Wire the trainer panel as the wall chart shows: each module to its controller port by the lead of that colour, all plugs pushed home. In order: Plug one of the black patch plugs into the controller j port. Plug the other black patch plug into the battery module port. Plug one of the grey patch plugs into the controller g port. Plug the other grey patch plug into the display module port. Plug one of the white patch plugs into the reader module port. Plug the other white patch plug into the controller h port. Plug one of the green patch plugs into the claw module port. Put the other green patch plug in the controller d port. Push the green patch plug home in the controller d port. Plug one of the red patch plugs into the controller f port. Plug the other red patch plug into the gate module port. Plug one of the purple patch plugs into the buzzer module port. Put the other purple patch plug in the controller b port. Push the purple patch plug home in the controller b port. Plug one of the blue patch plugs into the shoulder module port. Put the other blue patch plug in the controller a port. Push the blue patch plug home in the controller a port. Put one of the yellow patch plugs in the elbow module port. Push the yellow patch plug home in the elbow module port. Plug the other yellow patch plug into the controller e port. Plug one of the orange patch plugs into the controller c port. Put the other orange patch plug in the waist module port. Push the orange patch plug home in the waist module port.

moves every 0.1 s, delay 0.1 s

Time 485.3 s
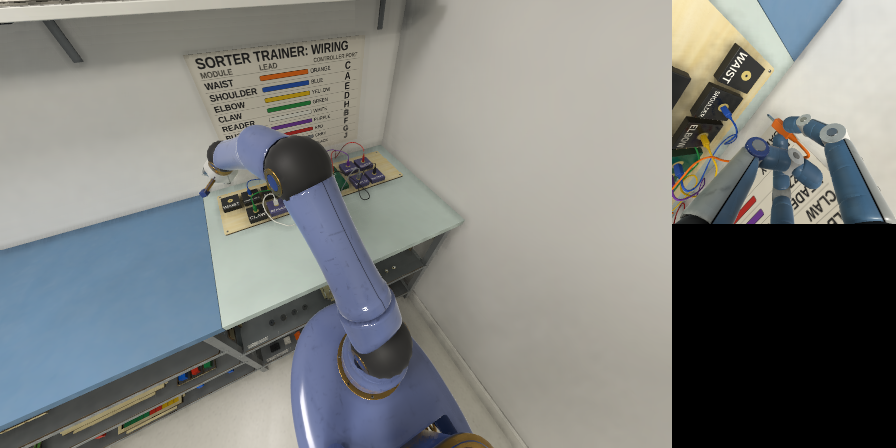C550 R399623405450566556456425550018t500528599i512501644m489501643e487550317

R491540509
R496534505
R497528503
R498521500
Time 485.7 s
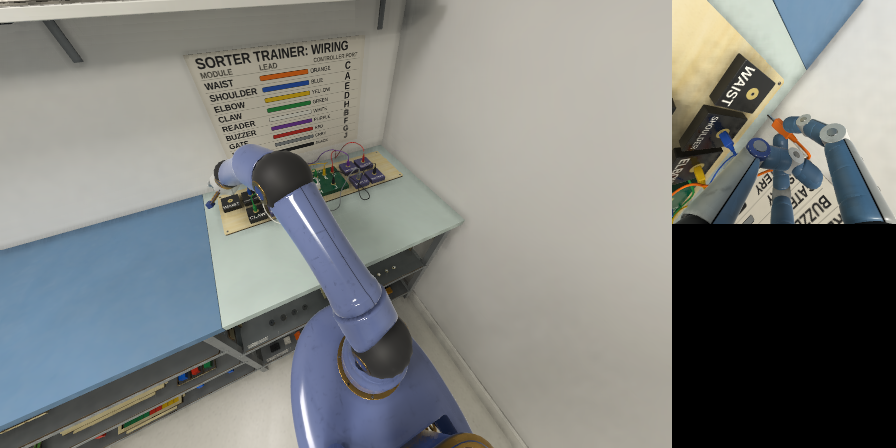C550 R396638409450566556456425550018t500528599i512501644m489501643e479560322

R500514499
R500510499
R500507500
hold
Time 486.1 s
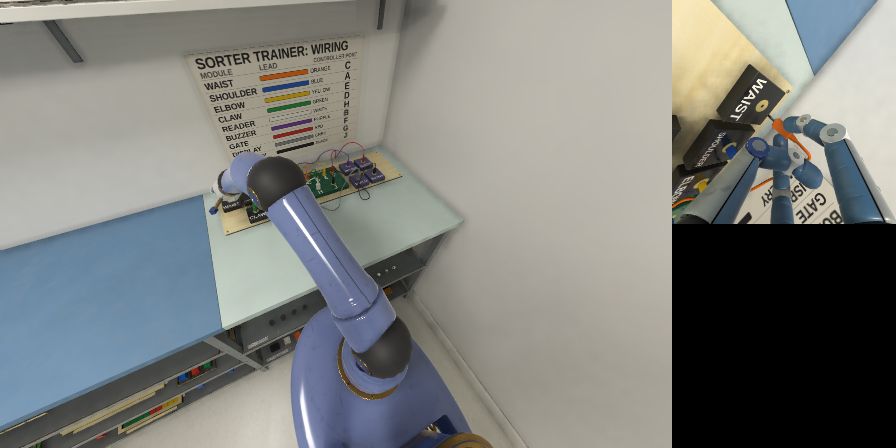C550 R395644409450566556457425549018t500528599i512501644m489501643e476563323

hold
hold
R500500500i485497492m515497492
Rt500500499
hold
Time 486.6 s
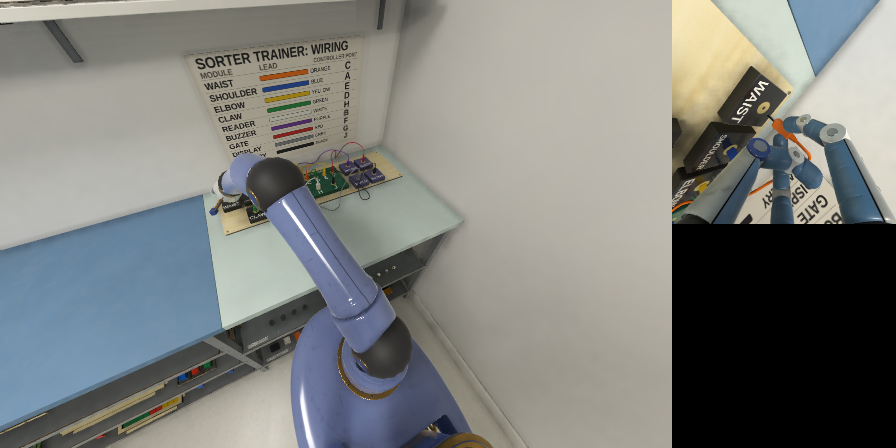C550 R395645409450566556457425549018t500528599i512501644m489501643e475563323

Rm514497492
Rt500500501
hold
Rt500500502
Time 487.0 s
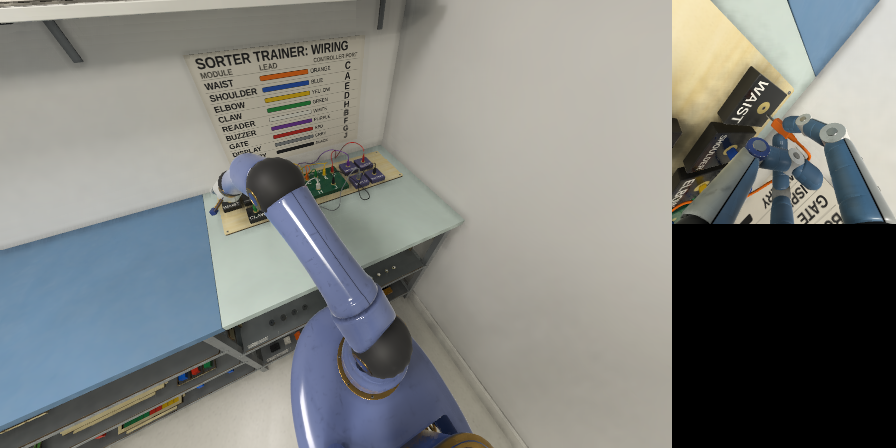C550 R395645409450566556457425549018t500528599i512500644m489500643e475563323

hold
hold
R501502501501500502500
R501503501503500505500
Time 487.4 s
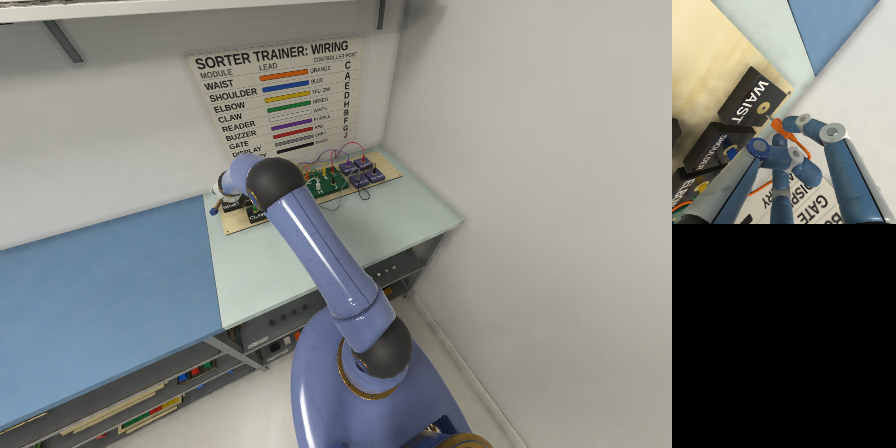C550 R395645409450565557457424549018t500528601i512500644m489500643e475563323

R501504501503500506500
R500503501503500505500
R500504501502500503500
R500504500
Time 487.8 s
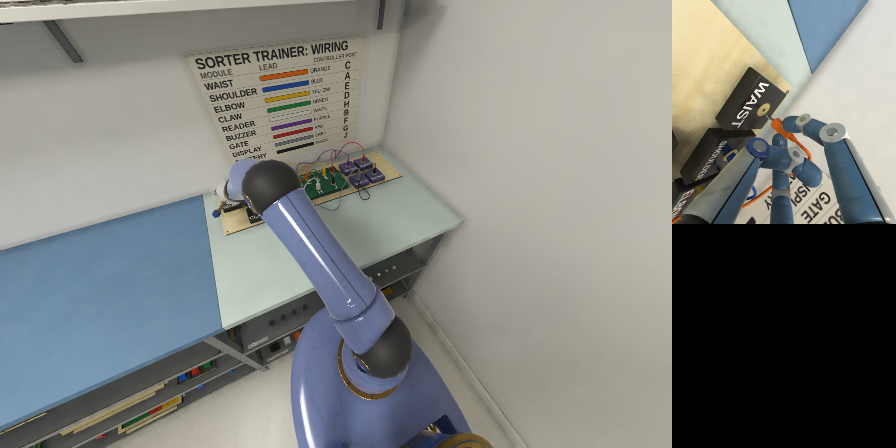C550 R396646410445559559462420546018t500528600i512500644m489500643e474563322

R500504500
R501503500
R500503500
R500503500
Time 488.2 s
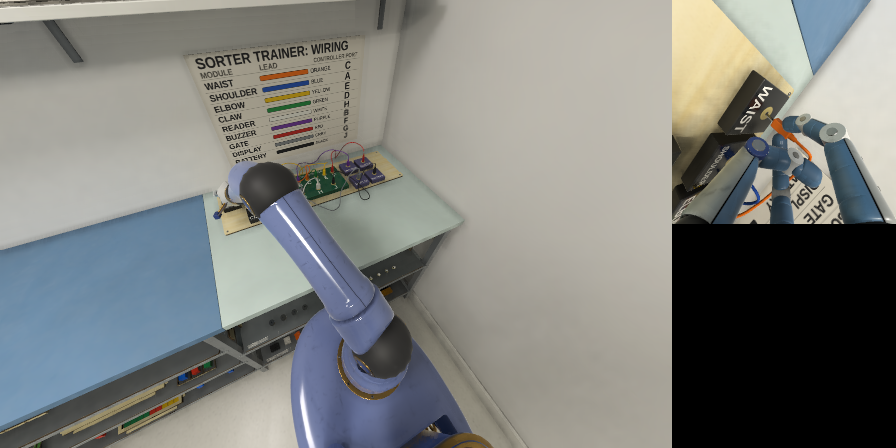C550 R396648410445559559463419546018t500528600i512500644m489500643e472564321

R500502500
hold
hold
hold
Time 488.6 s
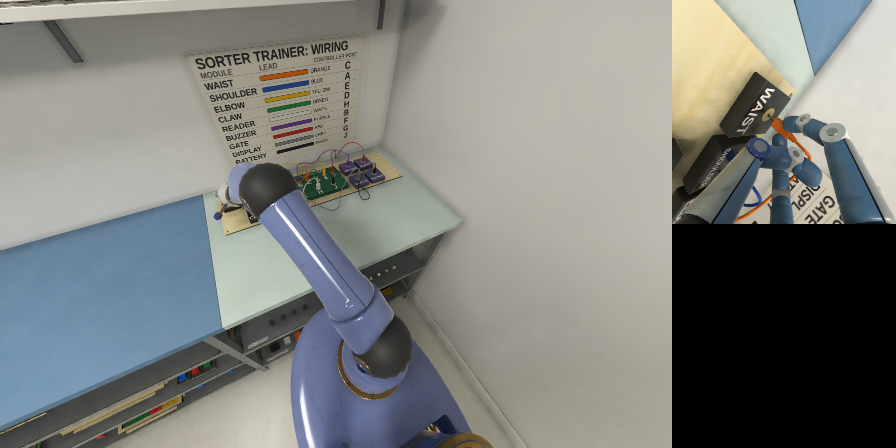C550 R396649410445559559463419546018t500528600i512500644m489500643e472565322

Rt500500499m515497492
hold
hold
Rt500500501
Rt500500502m515498492
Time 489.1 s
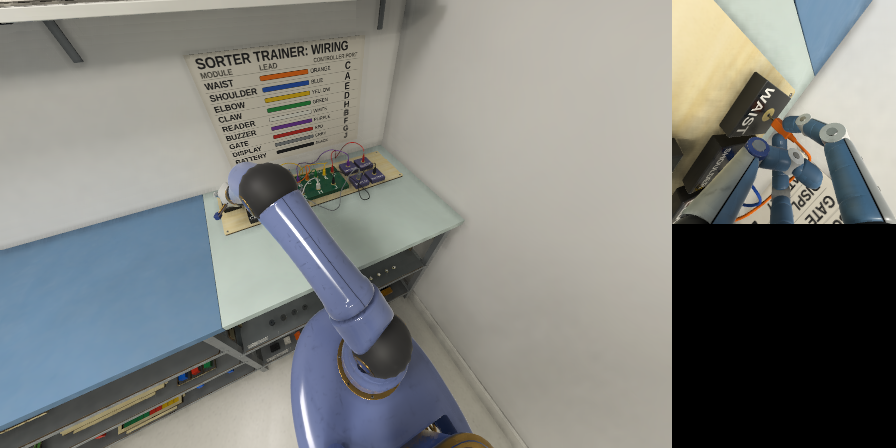C550 R396649410445559559463419546018t500528600i512500644m490500643e472565322

Ri484498492
hold
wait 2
R499501500496500497500
R499500500492500493500
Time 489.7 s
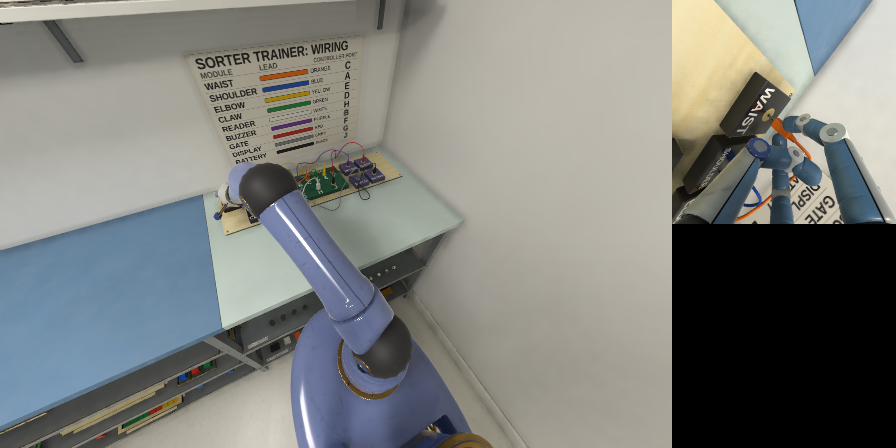C550 R396649410445559559463419546018t500528601i512500644m490500643e472565322

R500499502490500491500
R499499502491500492500
R500499501494500495500e511506514
hold
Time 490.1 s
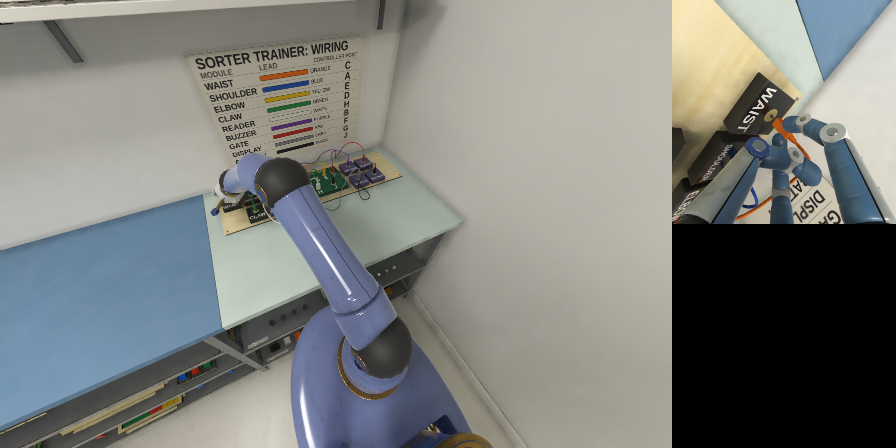C550 R395649410452571552455430555018t500528601i512500644m490500643e477567328

hold
hold
hold
hold
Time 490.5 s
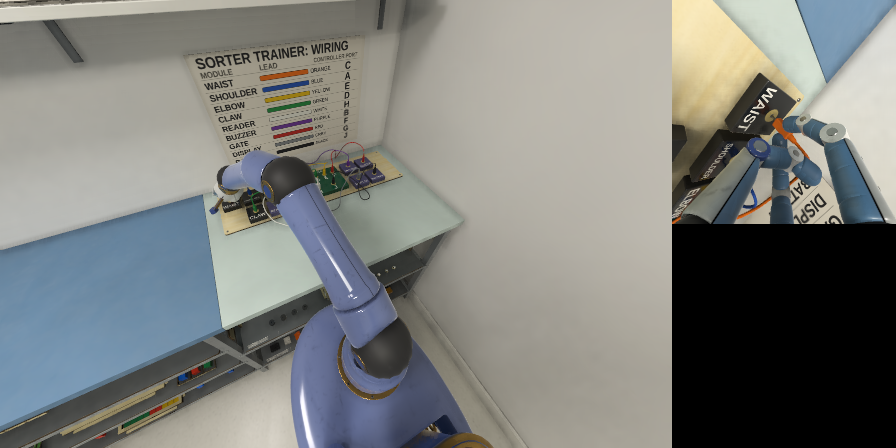C550 R395649410454573550454432556018t500528602i512500644m490500643e479567330

R501502500
R501505499
R501507499
R501507499
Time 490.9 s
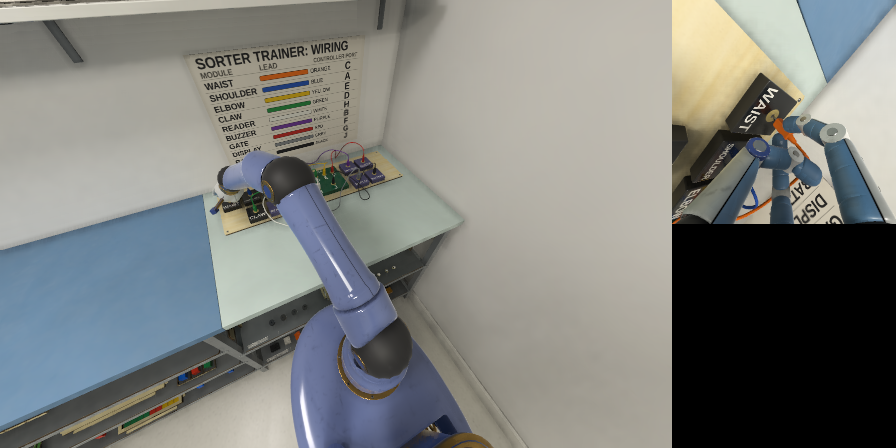C550 R395649410453573550454431556018t500528601i512501644m490500643e479567330

R501507499
R501509499
R500510499
R500510500
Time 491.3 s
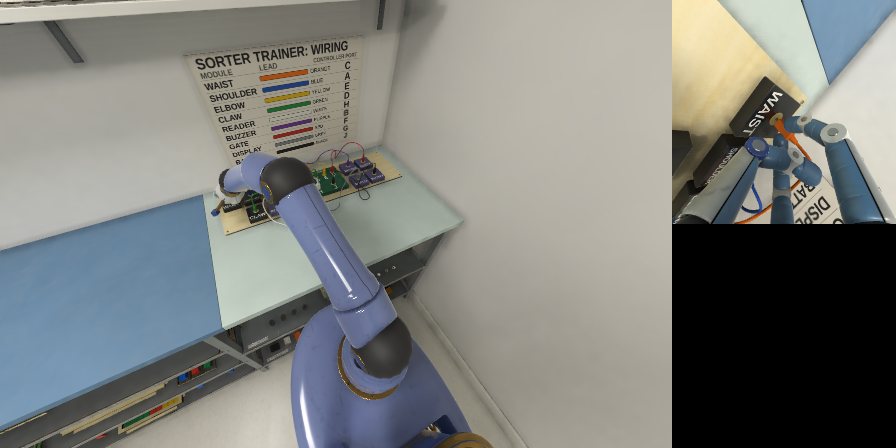C550 R396651410453572550454431556018t500528601i512502644m490501643e478568330

R500506500
hold
hold
R500500500
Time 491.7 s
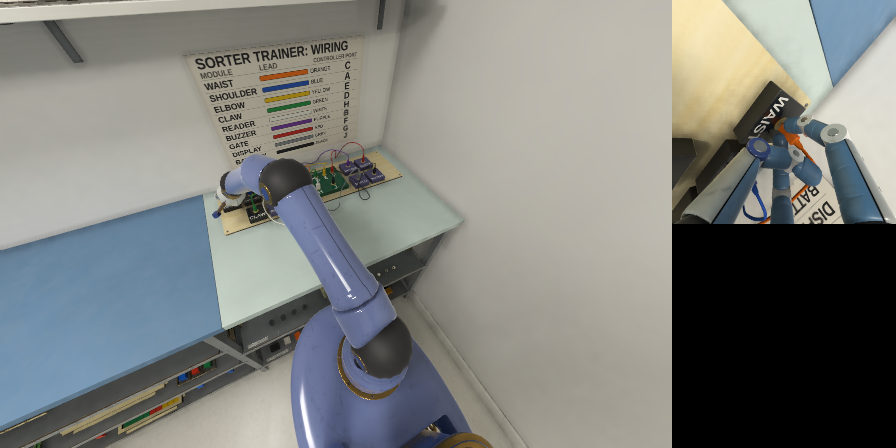C550 R396653409453573550454431556017t500528601i512502644m491500642e477568330

R500498500
R500498501
hold
hold
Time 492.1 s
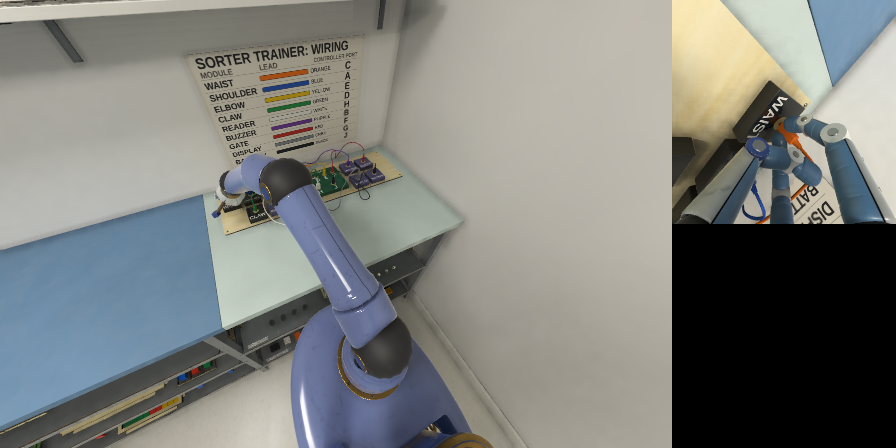C550 R396652409453573550454432557018t500528601i512501644m490499642e478568330

Rt500500501i502502499m496503500
Ri506504499m494504499
Rt500500498i506504499
Rt500500497i506504499m494504499
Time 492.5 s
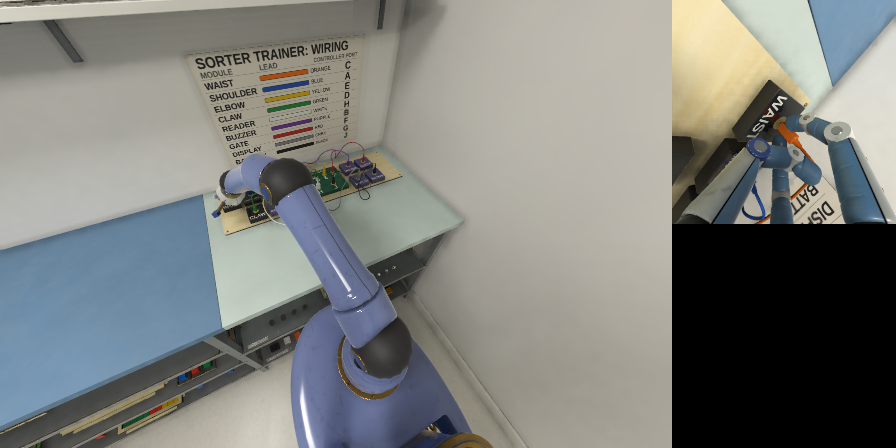C550 R396652409453573550454432557022t500528602i516503643m487502641e478568330

Ri505505501m493505502
Ri501504502m497505504
Ri497503503m502503503
Rt500500501m503502502
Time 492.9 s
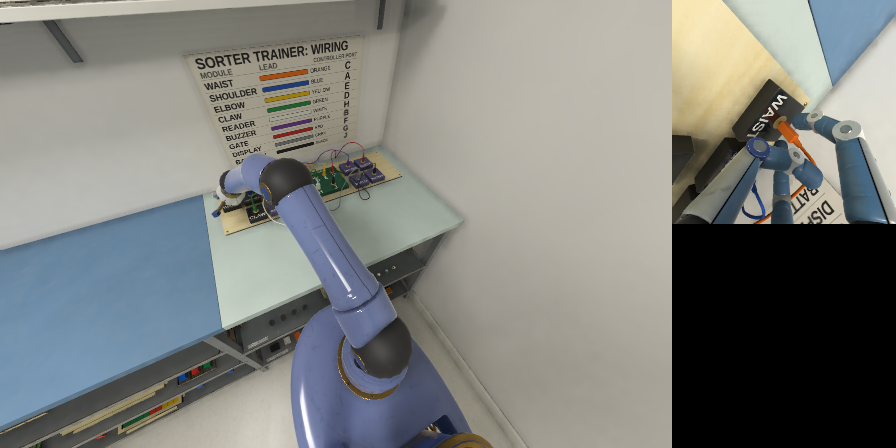C550 R396652409453573550454432556031t500528599i520508645m481507644e478568330

Ri497501501m502502502
Rt500500502
Rt500500502m500501502
hold
R500499500t500500501
R499495500
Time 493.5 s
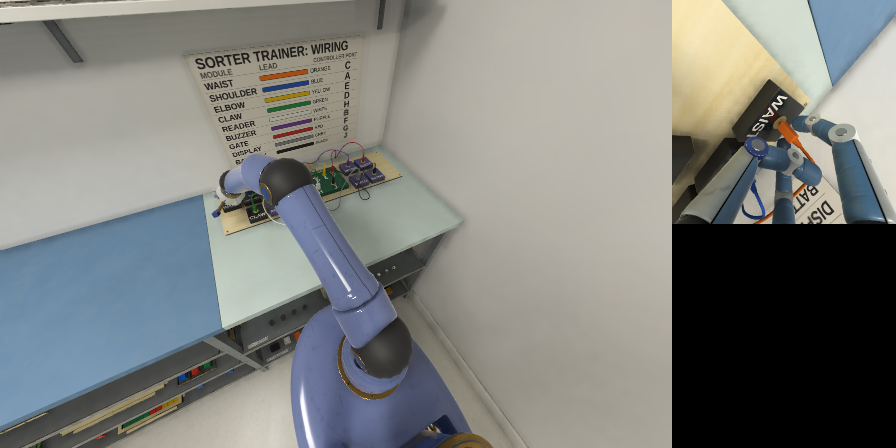C550 R396652409453573550454432556029t500528602i517509646m483509647e478568330

R499490499
R499488500
R500489500
hold
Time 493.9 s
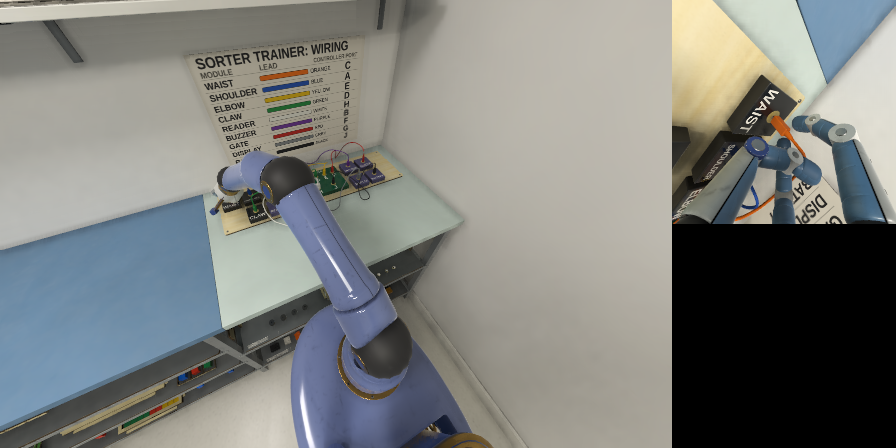C550 R395649409454573550454432556029t500528602i517509646m483509647e479567330

R500497500
hold
hold
Ri494497500m506497500
Ri487493493m513493493
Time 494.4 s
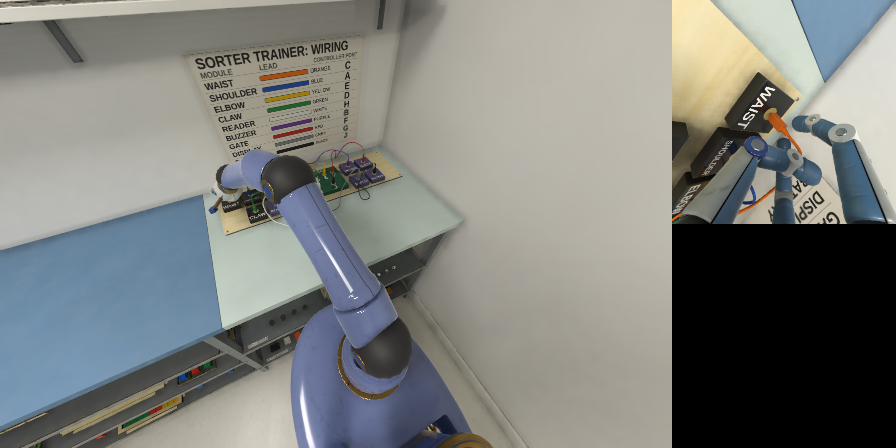C550 R395647409453573550454432556029t500528602i517509646m483509647e479566329

Ri487493493m513493493
Ri487493492m513493492
R500500500i487494491m513493491
hold
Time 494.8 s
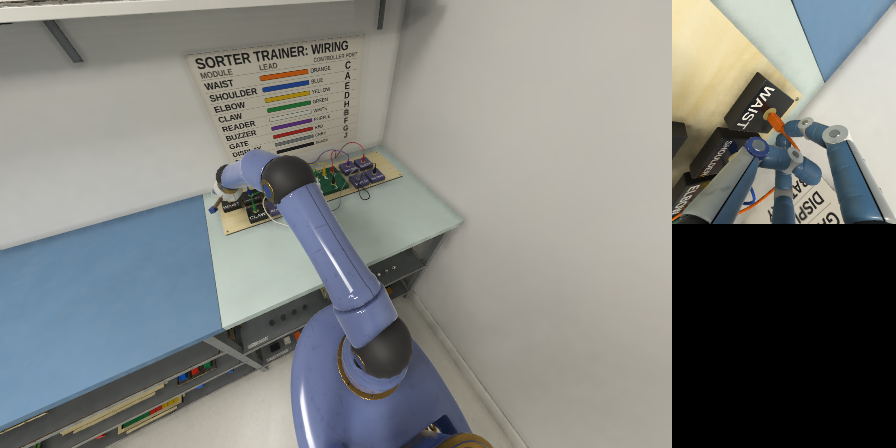C550 R395647409453573550454432556015t500528602i509504642m492504643e479566329

Rt500500498m512495492
Rt500500497m512496492
Ri488497493
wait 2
R499501501
R498502503
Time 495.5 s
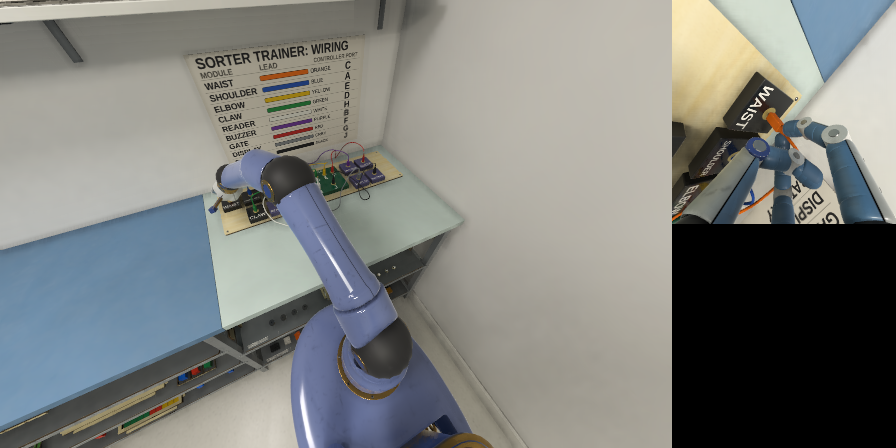C550 R395647410453573550454432556014t500528599i508503642m492502642e479567329

R498504503
R499506501
hold
hold
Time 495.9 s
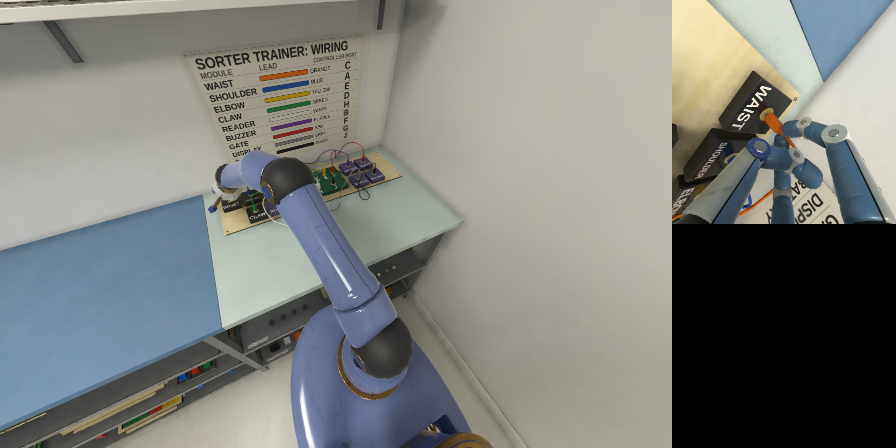C550 R394648411453573550454431556014t500528599i508502641m492502641e478568331

hold
R501507500
R501509500
R501510500
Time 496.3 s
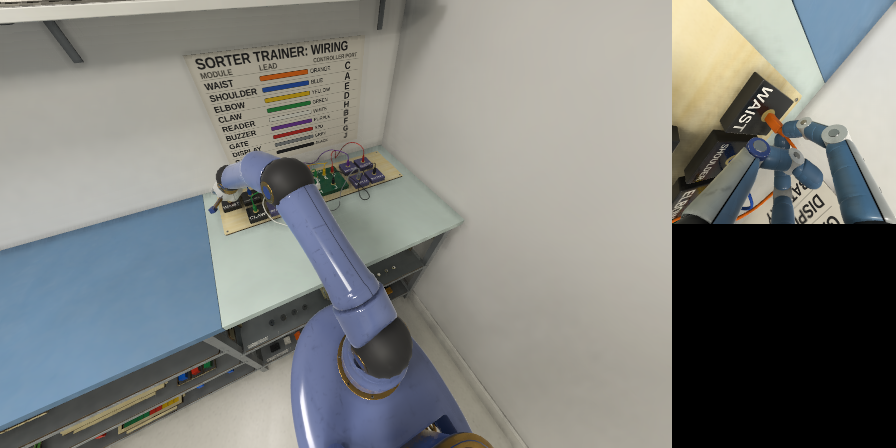C550 R394649411453573550454431556014t500528599i508502641m492502641e478568331

R500511499
R500510499t500500502
Rt500500503
Rt500500502i488494493
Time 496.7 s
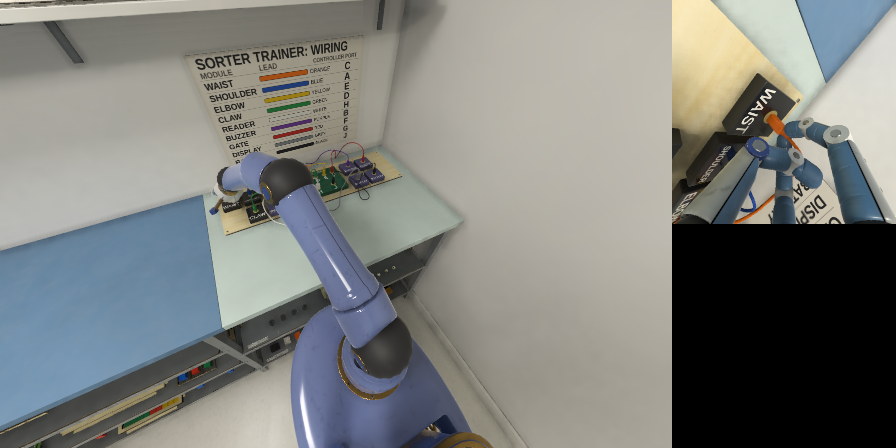C550 R394649411453572551454431556015t500528600i509505641m493504641e478568331

Rt500500498m510493494
R500508500
R499502501
R498496502
R498496502
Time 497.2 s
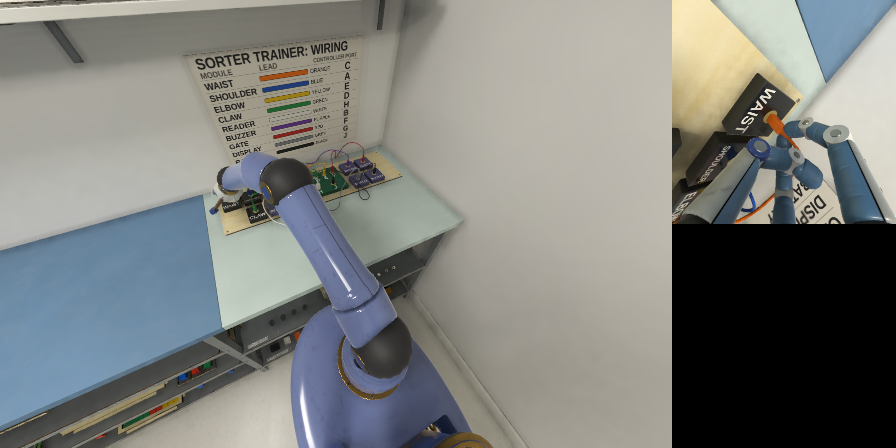C550 R394649411453573550454431556015t500528599i509504641m493504641e478568330

Rt500500501
Rt500500502i488499494m511498495
hold
Rt500500502i507504502m492504502
R501499500i506503499m494503499
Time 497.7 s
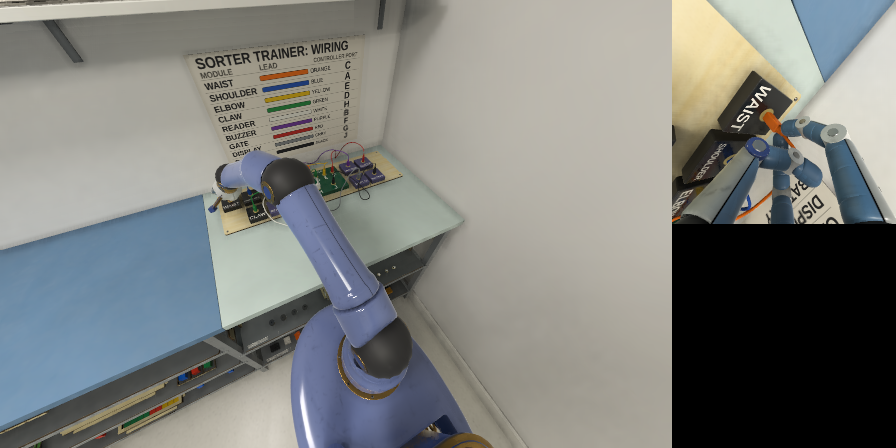C550 R394648411454573550454432556014t500528601i509500641m493500641e478568331

Rt500500498i506504499m494503499
Ri507505501m493505501
Rt500499498i508507505m492508505
Ri503505504m496506504
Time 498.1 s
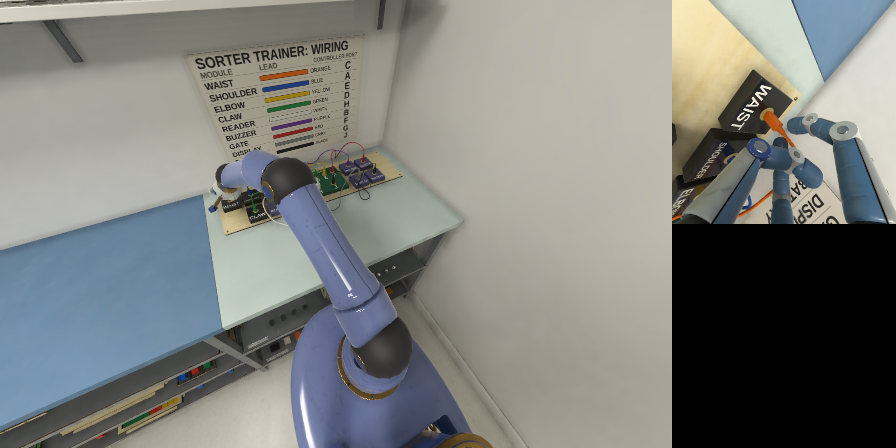C550 R394648411453573550454432556024t500528599i516505641m485504641e479568331

Ri500503503m499504503
Rt500500501i499502503m500502503
hold
Rt500501502
Rt500501502
Rt500501502
hold
R501498499
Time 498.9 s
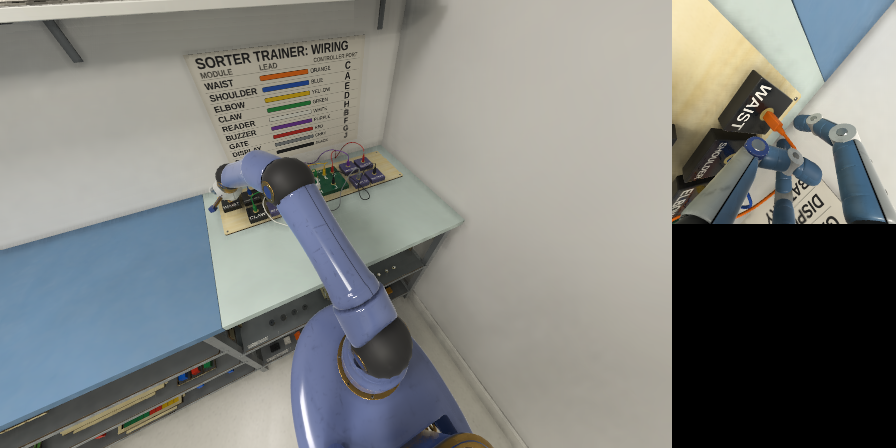C550 R394648411453573550454432556031t500528602i518511647m482510646e479568331

R505490493
R510481486
R517472478
R521467475
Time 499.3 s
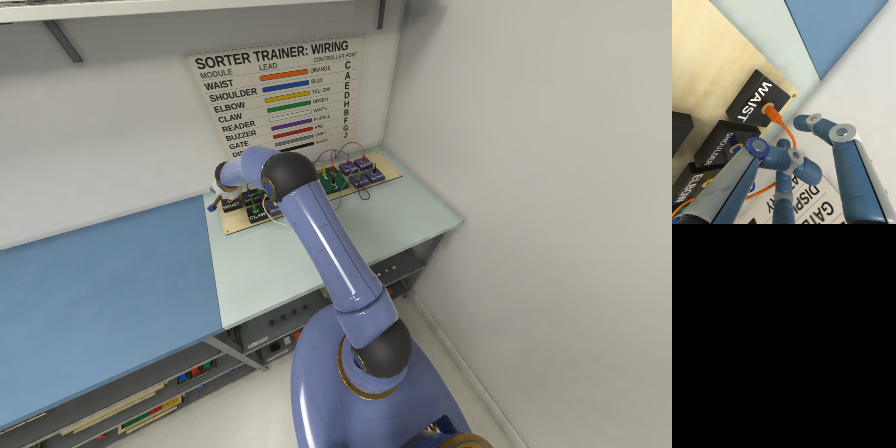C550 R397643407453573550454431556031t500529602i518511647m482510646e480564328

R518469479
R511476486
R504486494
hold
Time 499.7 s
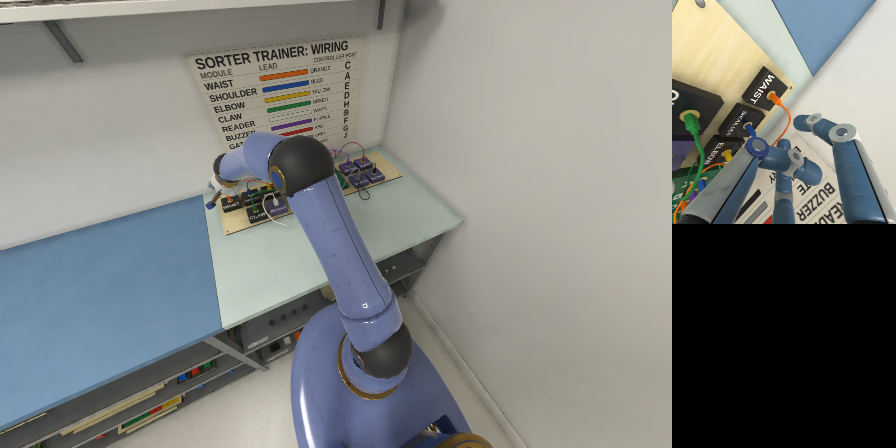C550 R404631399453573550454431556031t500529602i518511647m482510646e488552320

hold
R500500500
R503499499t500487521i496498499m503499500
R514497498t500455542i501501500m498501500
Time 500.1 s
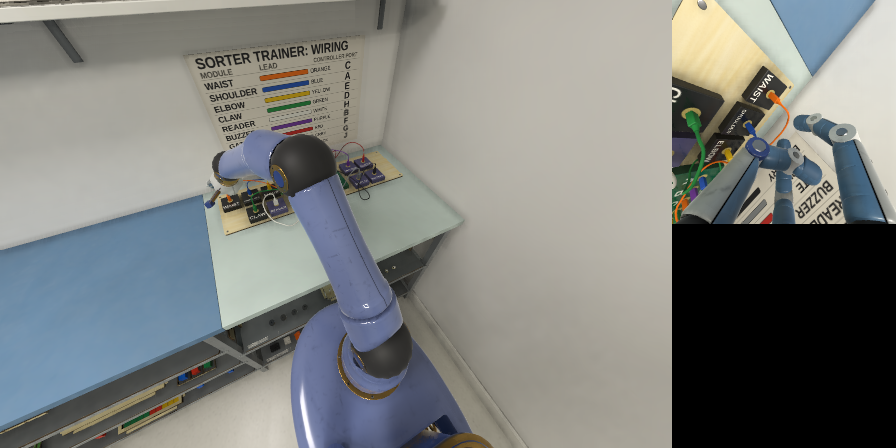C550 R404631399453573550454432556031t500528603i518511647m482510646e488551319

R528495497t500447540i507504500m493504500
R542494496499500500500t500452523i513507500m488507500
R550494495499500499500t500471506i515509500m485509500
R555496496498500498500t500478501i516509500m484510500
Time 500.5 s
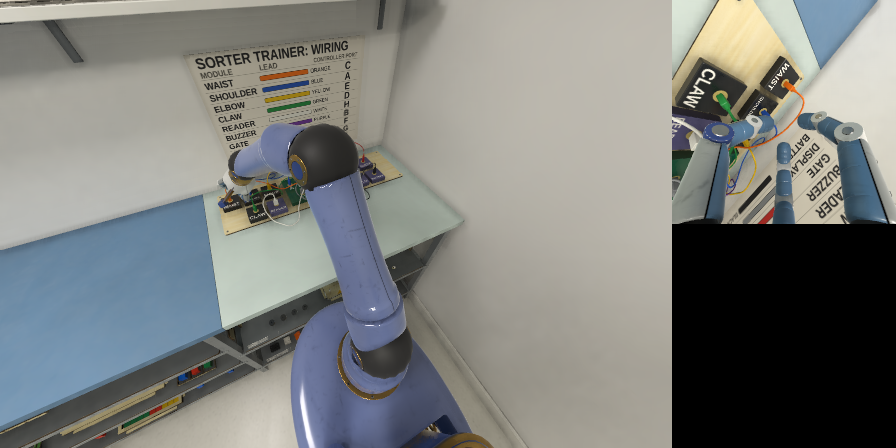C550 R417629398453573550454432557040t500474646i525514647m475514647e496546317

R557498497497499497500t500481500i517510500m483510500
R556499497496499496500t500482501i514508500m486508500
R553498495496500496500t500489500
R551500494496500497500t500494500
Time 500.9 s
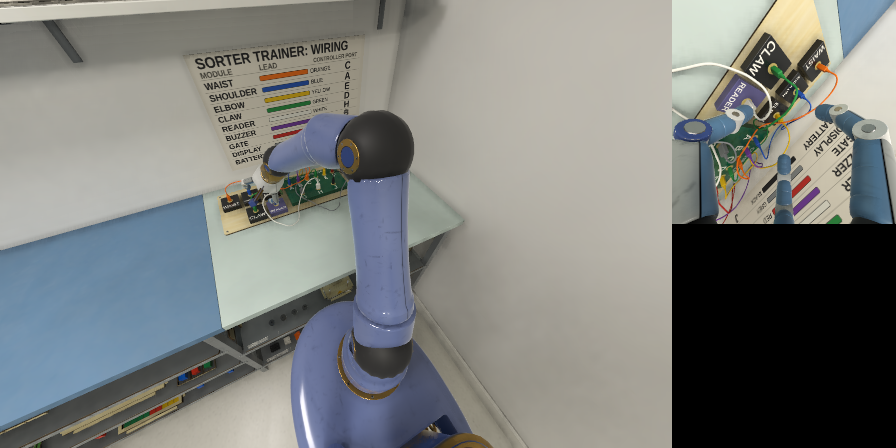C550 R440628396456577547451436559083t500450647i543525647m457525647e513541314

R552502495496500497500
R553502496496500496500
R552502495496499496500
R552502496496499497500
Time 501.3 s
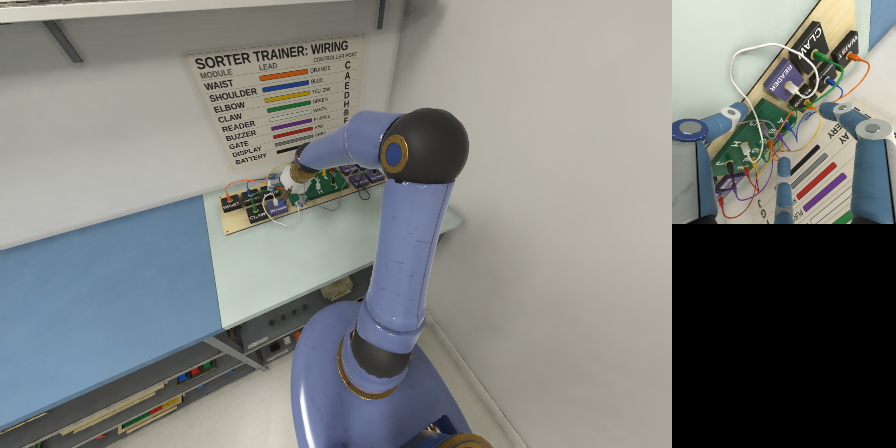C550 R462628394460581544448441562090t500447646i546526647m455526647e526538309

R554503497496500497500
R555503497496500496500e527501490
R555503497497500496500
R554503496497500497500
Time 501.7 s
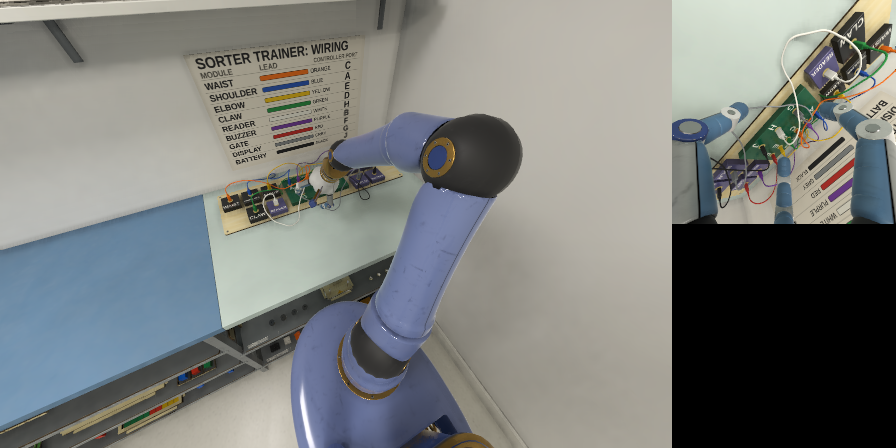C550 R485629393464584540445446564090t500447646i546526647m455526647e537538304

R552502495496500497500
R551502496496500497500
R552502496497500496500
R554501495497500496500
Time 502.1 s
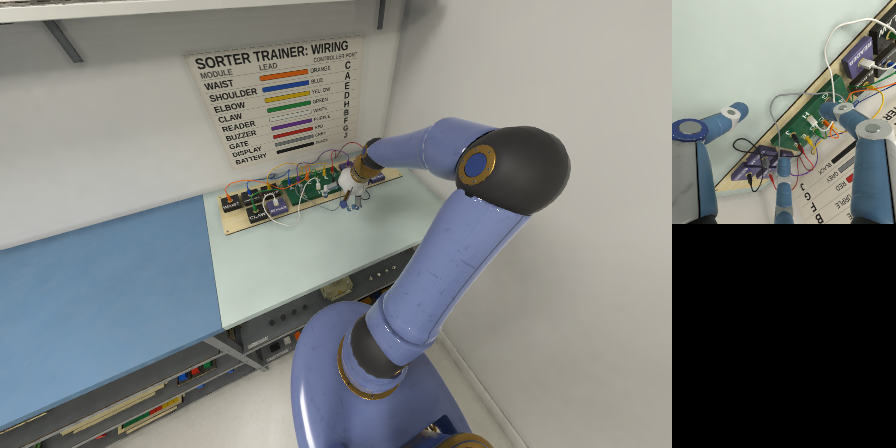C550 R507631391468587536443451566090t500447646i546526647m455526647e546538300

R555500494497500497500
R553500494497500498500
R549500495
R541501496
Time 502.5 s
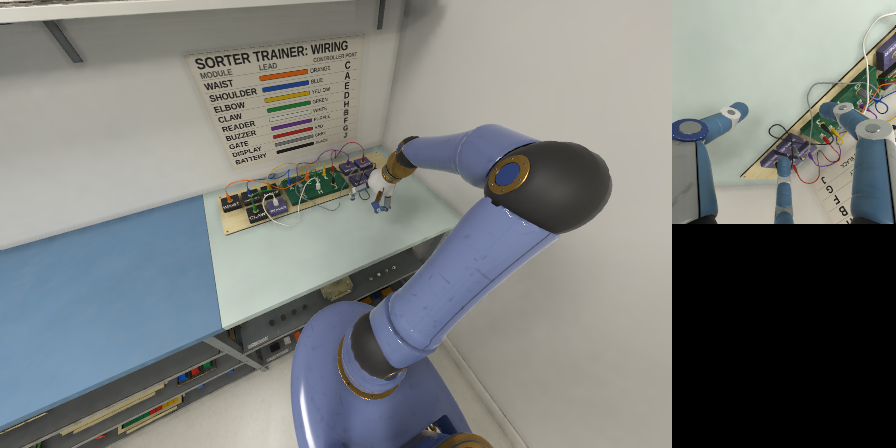C550 R529631388471590533441456568090t500447646i546526647m455526647e554540295

R531501498500500499500
R517501499
hold
hold
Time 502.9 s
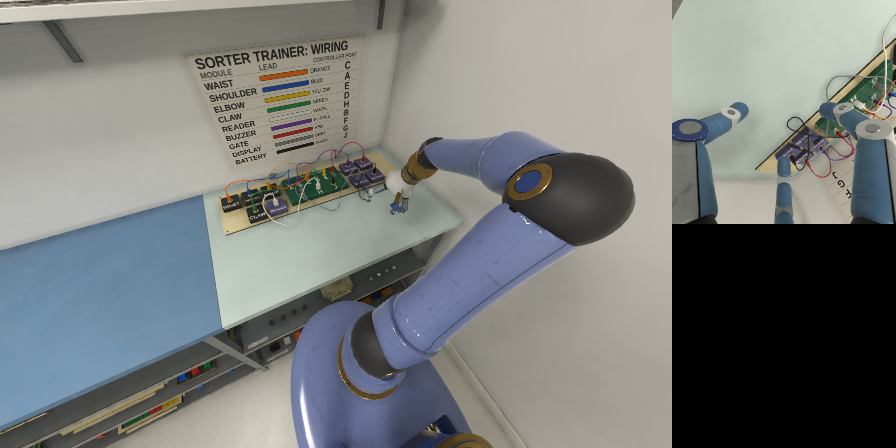C550 R540631388471590533441456568090t500447646i546526647m455526647e559542293

hold
hold
hold
hold
